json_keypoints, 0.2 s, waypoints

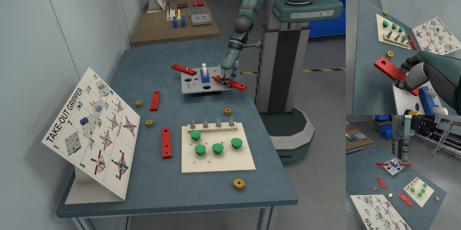R 565 -400 89, -1 0 -100, 78 -63 -1, 27, tips 16 24 124, 24 66 126, 7 66 125. Base. Camera 1542 -489 642, -79 -15 -59, -10 99 -11
{"arm": {"points": [566.3, -399.9, 208.8, 546.8, -385.0, 89.1, 583.0, -414.5, 88.6], "thumb": [15.6, 24.3, 124.0], "index": [23.7, 65.7, 125.7], "middle": [6.6, 66.2, 125.3]}, "base": [0.0, 0.0, 0.000]}

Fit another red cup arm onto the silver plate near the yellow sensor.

{"arm": {"points": [566.2, -399.1, 203.5, 552.1, -389.2, 83.6, 577.2, -409.3, 83.3], "thumb": [17.7, 42.1, 119.0], "index": [22.5, 55.4, 122.5], "middle": [5.9, 58.9, 122.9]}, "base": [-0.2, 0.0, 0.000]}
